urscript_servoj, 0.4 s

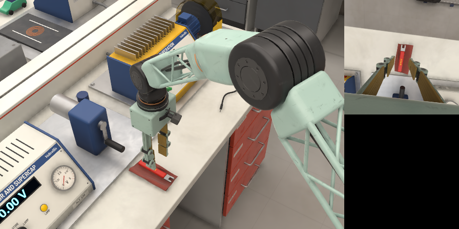R joints 19 51 79 0 50 -18, 908 -299 95, 1 0 -100, 1 100 0, 54. Torso joints 154. Camera 354 375 1130, 42 -58 -70, -83 -56 -3
servoj([0.3283, 0.8883, 1.3711, 0.0013, 0.8732, -0.3183])
rq_move(176)
set_torso([0.154])

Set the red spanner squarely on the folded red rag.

servoj([0.3329, 0.8229, 1.3756, -0.0023, 0.9464, -0.3210])
rq_move(160)
